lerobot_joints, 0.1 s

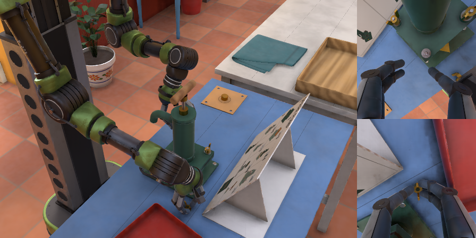R joints -4 15 64 39 -64 106, 576 -128 778, 0 0 -100, -42 -91 0, 8, tips 0 -13 145, 12 11 146, -12 13 146. L joints -14 -11 113 30 -106 56, 405 94 882, 33 -4 -94, -73 -64 -23, 48, tips 0 33 145, 12 -32 146, -12 -32 147. Torso joints 710. Base. Camera 953 -737 1737, -43 64 -64, 84 55 -1
{"right_j1.pos": -3.6, "right_j2.pos": 15.3, "right_j3.pos": 64.4, "right_j4.pos": 38.8, "right_j5.pos": -63.8, "right_j6.pos": 106.0, "right_grip.pos": 6, "right_thumb_x.pos": 0.0, "right_thumb_y.pos": -13.0, "right_thumb_z.pos": 144.6, "right_index_x.pos": 11.5, "right_index_y.pos": 11.1, "right_index_z.pos": 146.0, "right_middle_x.pos": -11.5, "right_middle_y.pos": 12.7, "right_middle_z.pos": 146.4, "left_j1.pos": -13.7, "left_j2.pos": -10.7, "left_j3.pos": 112.5, "left_j4.pos": 30.1, "left_j5.pos": -106.4, "left_j6.pos": 56.0, "left_grip.pos": 38, "left_thumb_x.pos": 0.0, "left_thumb_y.pos": 32.8, "left_thumb_z.pos": 145.2, "left_index_x.pos": 11.5, "left_index_y.pos": -32.0, "left_index_z.pos": 146.1, "left_middle_x.pos": -11.5, "left_middle_y.pos": -31.7, "left_middle_z.pos": 147.0, "t1.pos": 710.3, "forward.pos": 0.0, "left.pos": 0.0, "turn_left.pos": 0.0}

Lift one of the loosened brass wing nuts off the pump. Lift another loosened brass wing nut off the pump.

{"right_j1.pos": -3.6, "right_j2.pos": 15.3, "right_j3.pos": 64.4, "right_j4.pos": 38.8, "right_j5.pos": -63.8, "right_j6.pos": 106.0, "right_grip.pos": 0, "right_thumb_x.pos": 0.0, "right_thumb_y.pos": -6.5, "right_thumb_z.pos": 142.2, "right_index_x.pos": 11.5, "right_index_y.pos": 5.9, "right_index_z.pos": 143.8, "right_middle_x.pos": -11.5, "right_middle_y.pos": 5.5, "right_middle_z.pos": 144.4, "left_j1.pos": -15.5, "left_j2.pos": -12.5, "left_j3.pos": 113.3, "left_j4.pos": 26.1, "left_j5.pos": -106.8, "left_j6.pos": 45.4, "left_grip.pos": 38, "left_thumb_x.pos": 0.0, "left_thumb_y.pos": 33.1, "left_thumb_z.pos": 144.8, "left_index_x.pos": 11.5, "left_index_y.pos": -32.4, "left_index_z.pos": 146.2, "left_middle_x.pos": -11.5, "left_middle_y.pos": -32.0, "left_middle_z.pos": 147.3, "t1.pos": 710.3, "forward.pos": 0.1, "left.pos": -0.2, "turn_left.pos": 0.0}
